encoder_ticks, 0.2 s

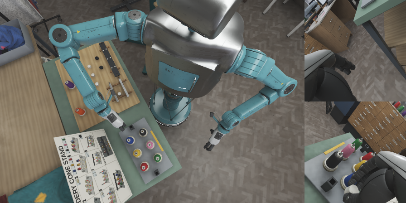R joints 100 58 -117 112 94 -33 -15, 438 -187 141, 0 -1 -100, 44 90 -1, 14, tips 16 32 124, 21 60 125, 4 62 125. L joints -31 52 -8 128 7 -48 48, 294 324 -14, 0 0 -100, -100 0 0, 96, tips 15 12 123, 21 -106 124, 4 -106 125. Torso joints 358. Base. Camera 477 44 928, -27 -15 -95, -41 91 -3
3190,2704,722,3326,3114,1676,1876,14,16,32,124,21,60,125,4,62,125,1690,2642,1955,3500,2124,1503,2594,96,15,12,123,21,-106,124,4,-106,125,358,0,0,2048

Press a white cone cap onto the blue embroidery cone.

3193,2592,735,3236,3145,1682,1898,0,18,51,118,20,49,121,4,54,122,1690,2642,1956,3500,2123,1504,2595,96,15,12,123,21,-106,124,4,-106,125,359,0,0,2048
